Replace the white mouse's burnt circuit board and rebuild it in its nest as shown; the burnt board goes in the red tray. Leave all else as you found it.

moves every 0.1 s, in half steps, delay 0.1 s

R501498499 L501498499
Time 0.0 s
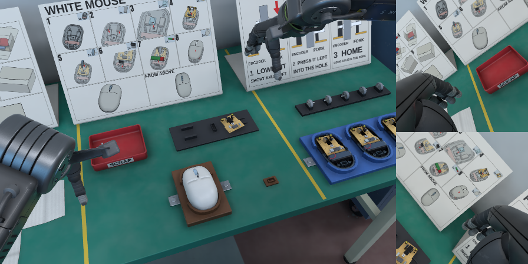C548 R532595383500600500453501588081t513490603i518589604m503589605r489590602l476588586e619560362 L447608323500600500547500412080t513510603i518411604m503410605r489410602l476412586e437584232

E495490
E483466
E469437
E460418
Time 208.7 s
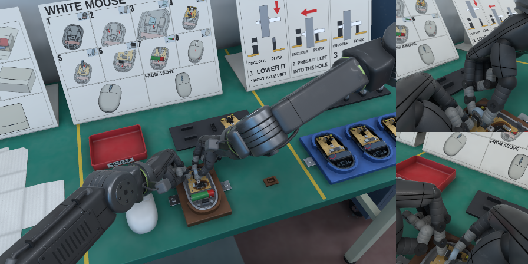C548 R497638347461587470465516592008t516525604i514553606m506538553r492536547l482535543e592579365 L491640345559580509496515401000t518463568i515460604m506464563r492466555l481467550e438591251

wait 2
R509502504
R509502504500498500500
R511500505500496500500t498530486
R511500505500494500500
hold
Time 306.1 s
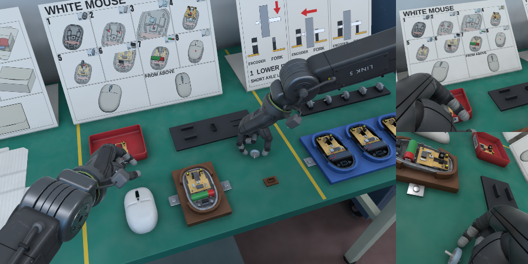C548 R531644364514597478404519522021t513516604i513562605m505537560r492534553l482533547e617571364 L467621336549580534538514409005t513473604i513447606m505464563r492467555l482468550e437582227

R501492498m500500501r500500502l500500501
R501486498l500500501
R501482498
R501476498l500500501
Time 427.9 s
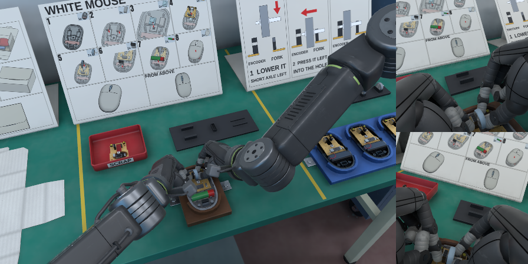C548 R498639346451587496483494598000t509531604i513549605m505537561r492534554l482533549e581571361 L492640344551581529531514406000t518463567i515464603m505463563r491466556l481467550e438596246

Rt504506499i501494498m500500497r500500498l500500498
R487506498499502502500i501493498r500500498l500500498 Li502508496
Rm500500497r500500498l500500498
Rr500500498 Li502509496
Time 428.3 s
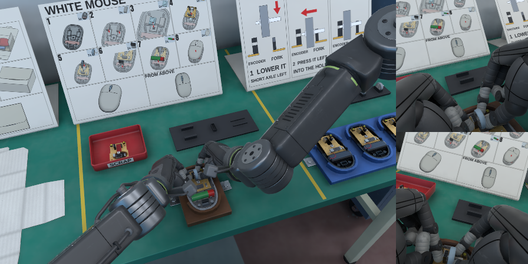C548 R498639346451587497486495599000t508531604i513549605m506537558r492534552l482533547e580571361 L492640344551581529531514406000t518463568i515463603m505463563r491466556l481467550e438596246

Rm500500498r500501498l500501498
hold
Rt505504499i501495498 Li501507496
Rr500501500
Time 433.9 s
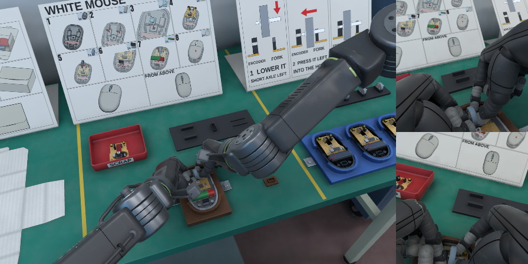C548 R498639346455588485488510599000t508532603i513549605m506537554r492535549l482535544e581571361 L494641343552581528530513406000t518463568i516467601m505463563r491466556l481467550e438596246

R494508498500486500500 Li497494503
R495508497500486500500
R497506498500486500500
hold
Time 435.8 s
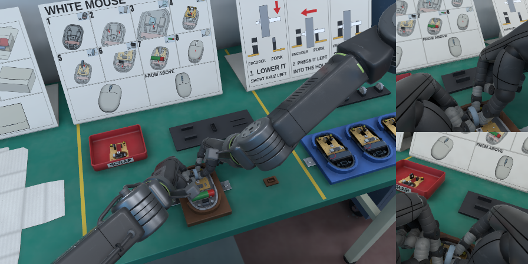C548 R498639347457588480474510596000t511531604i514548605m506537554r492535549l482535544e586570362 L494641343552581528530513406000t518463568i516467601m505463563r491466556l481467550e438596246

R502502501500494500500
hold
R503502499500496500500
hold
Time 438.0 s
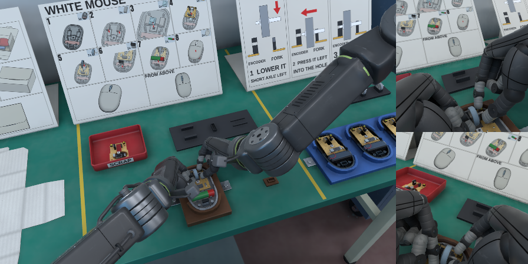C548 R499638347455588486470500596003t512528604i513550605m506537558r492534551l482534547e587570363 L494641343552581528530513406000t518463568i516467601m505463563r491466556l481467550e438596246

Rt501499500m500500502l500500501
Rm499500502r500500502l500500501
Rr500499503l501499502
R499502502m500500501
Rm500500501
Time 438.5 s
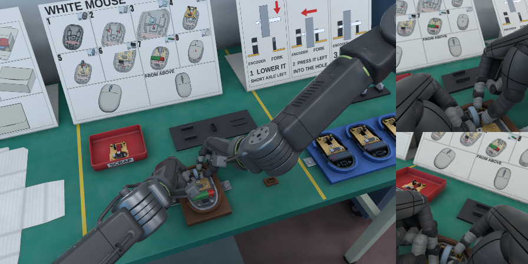C548 R499638347455588486470500596004t512527604i513551606m505537561r492534554l482533549e587570363 L494641343552581528530513406000t518463568i516467601m505463563r491466556l481467550e438596246

hold
hold
Rm500500501 Li496489504
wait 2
R499498497
R501496496
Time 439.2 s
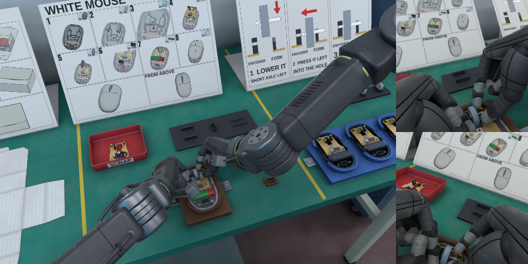C548 R499638347455588486470500596004t512527604i513551606m505537563r492534555l482533550e587570363 L494641343552581528530513406000t518463568i516467601m505463563r491466556l481467550e438596246

R502496494
R502496494
Li497490504
R499498497
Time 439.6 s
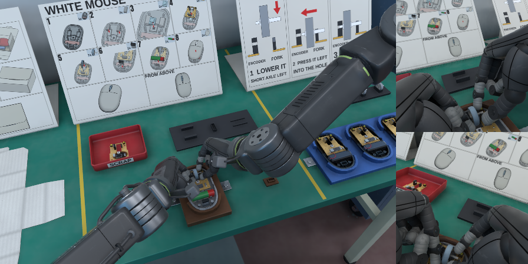C548 R499638346455588486470500596004t512527604i513551606m505537563r492534555l482533550e586570363 L494641343552581528530513406000t518463568i516467601m505463563r491466556l481467550e438596246

R497500498
hold
hold
R499502502
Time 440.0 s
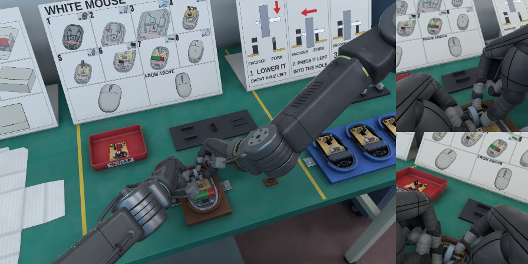C548 R499638346455588486470500596004t512527604i513551606m505537563r492534555l482533550e586570362 L494641343552581528530513406000t518463568i516467601m505463563r491466556l481467550e438596246

R499504502
Ri500500499 Li497491504
R500504500
R500504500
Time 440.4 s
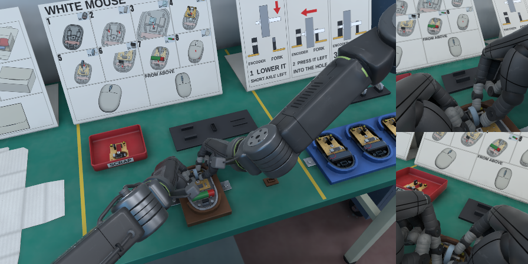C548 R499638346455588486470500596004t512527604i513551605m505537563r492534555l482533550e586570362 L493641343552581528530513406000t518463568i516467601m505463563r491466556l481467550e438596246

hold
Li497490503
Rt500503500i500499500m500500499
Rt500504499i500498499m500500497r500500498l500500499 Li497489504
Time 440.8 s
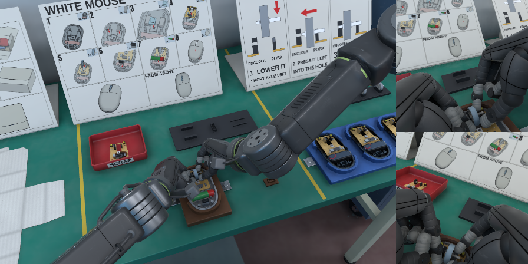C548 R499639346455588486470500596004t512527604i513551605m505537563r492534555l482533550e586570363 L493641343552581528530513406000t518463568i516467601m505463563r491466556l481467550e438596246

Rl500500498
Ri500498499m500500497r500500497
Ri500498500l500500498 Li497490504
Rt501501500m500500498 Li497491504
Rt501499500i500499500m500499500l500501500
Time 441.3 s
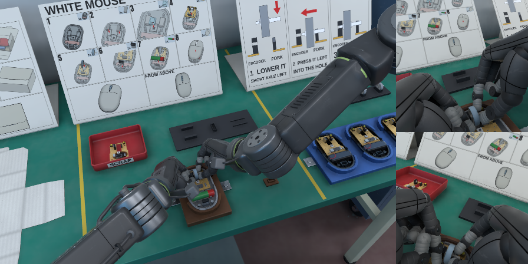C548 R499639346455588486470500596000t512531603i513550604m505537559r492534552l482533547e586570363 L493641343552581528530513406000t518463568i516467601m505463563r491466556l481467550e438596246

R503500499t501496501i500502501m500500502r500500502l500500501 L500506500
R504498501t500494501i499504501m500500502r500501503l500500503 Li497491503
Rt500494501i499504500m500500502l500499502
R503498502m500500502r500500502 L501504498
R504500501l500500501 Li497491504
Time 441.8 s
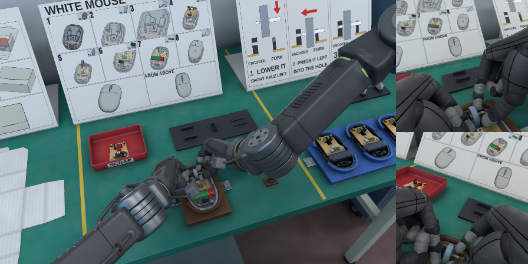C548 R499638346455588486470500596007t513526604i513553605m505537561r492534555l482533549e586570363 L493641343552581528530513406000t518463568i516467601m505463563r491466556l481467550e438596246

R504500501 Li497491504
hold
Li498493503
hold
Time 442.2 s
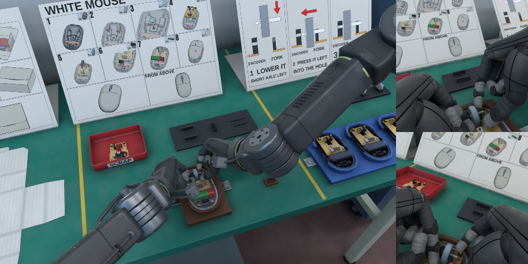C548 R500638347455588486470500596009t513524604i513554605m505537562r492534556l482533550e587570363 L493641343552581528530513406000t518463568i516466601m505463563r491466556l481467550e438596246

Li498494503
hold
L502504501i498495502
Li499496502
L502502501i499497502
hold
L504500501i499497502
hold
Li499496501
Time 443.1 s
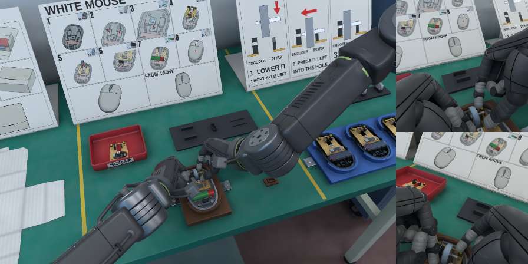C548 R499638347455588486470500596009t513524604i513554605m505537562r492534556l482533550e587570363 L493641343552581528530513406000t518463568i516468601m505463563r491466556l481467550e438596246

L506500502
Li499495502
L506500502
Li499496502
L506500502
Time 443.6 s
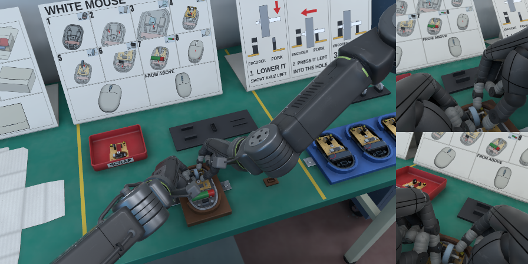C548 R499638346455588486470500596009t513524604i513554605m505537562r492534556l482533550e587570363 L494641343552581528530513406000t518463568i516467601m505463563r491466556l481467550e438596246

hold
L506500502
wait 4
L504500501506500502500
L504500501512500504500
L506500499518500505500
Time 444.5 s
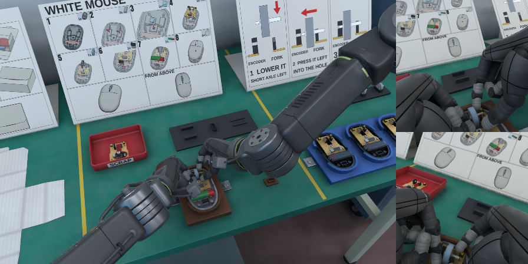C548 R499638346455588486470500596009t513524604i513554605m505537562r492534556l482533550e587570363 L494641343552581528530513406000t518463568i516467601m505463563r491466556l481467550e438596247

L506498499518500505500
L504498498518500505500i499496502
L504498498518502505500
L504498498520500506500
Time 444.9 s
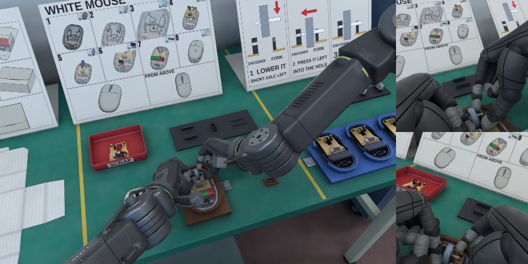C548 R499639347455588486470500596009t513524604i513554605m505537562r492534556l482533550e587570363 L494640343549579537530524408000t518463568i516467601m505463563r491466556l481467550e439600244

L501498498518500505500
L501498498512500504500
hold
hold
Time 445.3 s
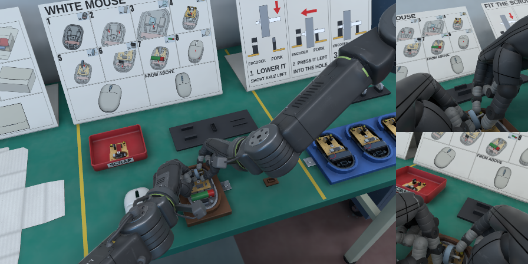C548 R500638347455588486470500596009t513524604i513554605m505537562r492534556l482533550e587570363 L494640343547576544528534410000t518463568i516466602m505463563r491466556l481467550e439603241

hold
R503494499498500499500 L501500498i499498501
R504490501497500498500 L499500497
R506488502494500498500 L498500496
R506486502494500498500
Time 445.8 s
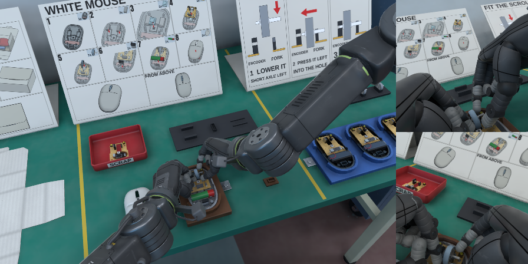C548 R500638347456588486470501596009t513524604i513554605m505537562r492534556l482533550e587570363 L494640343547576545528535411000t518463568i515465602m505463563r491466556l481467550e440604240

R506490499491500499500 L501500496
R508492496489500498500 L502502497i499497502
R510498492486500495500 Li499496502
R512498489486500495500 L503504499
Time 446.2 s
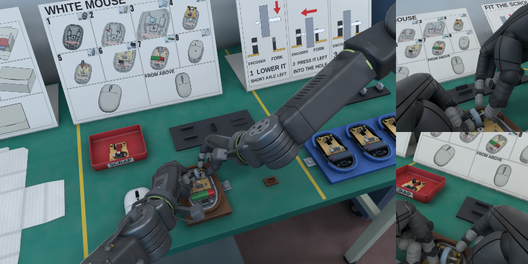C548 R500636347457588481471506595009t513524604i513554605m505537562r492534556l482533550e589568363 L493640343547576545528535411000t518463568i515464603m505463563r491466556l481467550e439603240

R511498491486500495500
R510498492485500497500 L502506501i499497501
R506500495 Li499496501
R504502498494500498500 Li499495502
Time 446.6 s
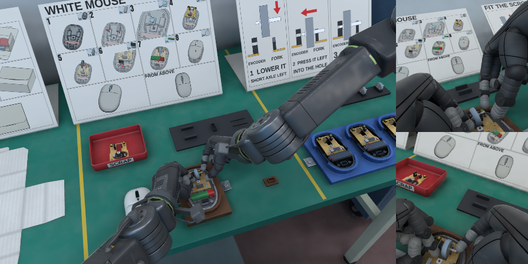C548 R502636345459587474471514595009t513524604i513554605m505537562r492534556l482533550e591568363 L494640343547576545528535411000t518463568i515463604m505463563r491466556l481467550e440604240

Li499496501
R503502499
hold
Li499493502
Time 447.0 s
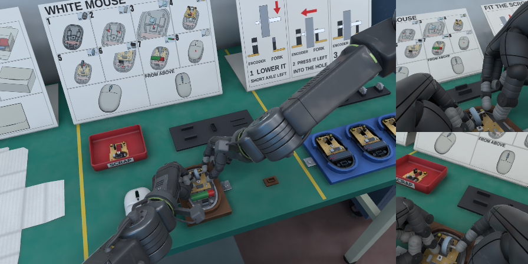C548 R502636344460587472471517594009t513524604i513554605m505537562r492534556l482533550e591568363 L494641343547576545528535411000t518463568i515463604m505463563r491466556l481467550e440604240

Li499492503
hold
Li499494502
Li498494502
R500500500 Li498492502
hold
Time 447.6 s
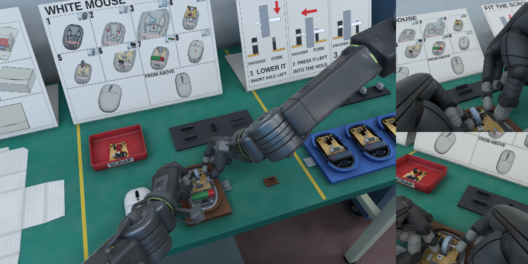C548 R503637344460587472471517594009t513524604i513554605m505537562r492534556l482533550e591568363 L494640342547576545528535411000t518463568i515462604m505463563r491466556l481467550e440604239

R500502500 L502506501
L502504501
R502502501
Ri500501501 L502504501
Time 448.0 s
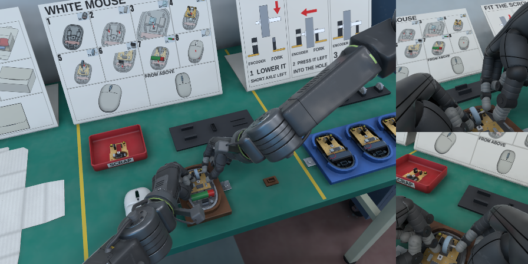C548 R502637344460587472471517594009t513524604i513554605m505537562r492534556l482533550e591568363 L494641342547576545528535411000t518463568i515462604m505463563r491466556l481467550e440604239

R500502500 Li498491502
hold
R498500499
Li498490503
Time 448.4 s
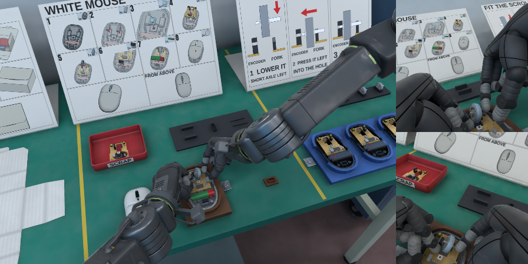C548 R502637344460587472471517594009t513524604i513555606m505537562r492534556l482533550e591568363 L494641342547576545528535411000t518463568i515461604m505463563r491466556l481467550e440604239

L502504501
R501500498
hold
Li498490502
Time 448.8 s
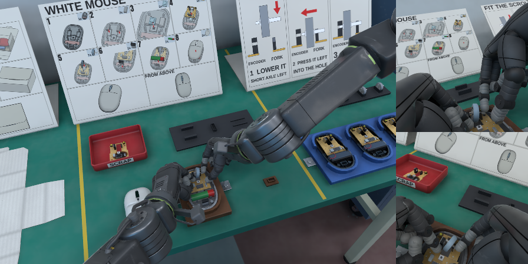C548 R502637344460587472471517594009t513524604i513555606m505537562r492534556l482533550e590568363 L494640342547576545528535411000t518463568i515460604m505463563r491466556l481467550e440604239

hold
Ri500499499
hold
Li498489503
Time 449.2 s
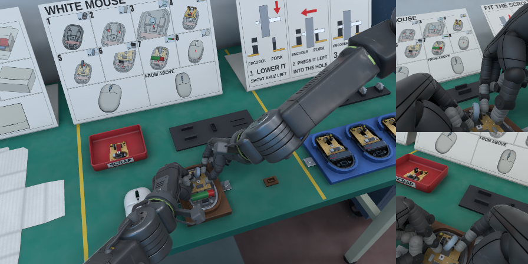C548 R502637344460587472471517594009t513524604i513555606m505537562r492534556l482533550e590568363 L494641342547576545528535411000t518463568i515460604m505463563r491466556l481467550e440604239

hold
hold
hold
R502498501
